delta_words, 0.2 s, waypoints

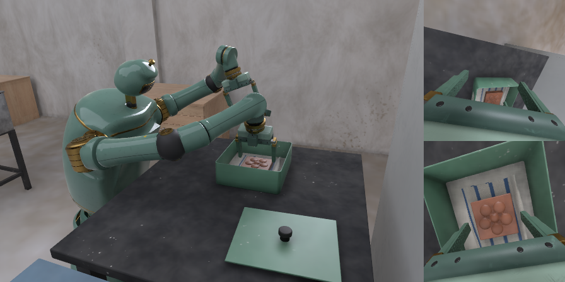R 143 474 1000, 10 96 25, 92 0 -38, 110. L 125 354 1248, 34 93 -14, 86 -37 -35, 109. Base. Camera 546, -1 38 92, 100 3 0

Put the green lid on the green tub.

R left 2 up 26 near 5 tipaway 1 cw 2 tipright 1 L right 0
